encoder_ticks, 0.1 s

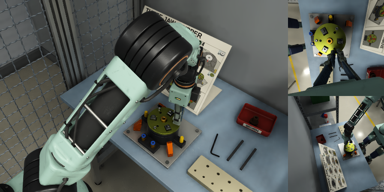R joints 34 34 41 110 -29 47 -85, 487 -14 108, 0 1 -100, 95 30 0, 9. Torso joints 405. Base. Camera -28 -317 867, 50 45 -74, 67 -74 1
2437,2432,2510,3301,1717,2582,1079,9,405,0,0,2048

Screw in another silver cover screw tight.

2371,2409,2426,3299,1776,2566,1351,7,405,0,0,2048
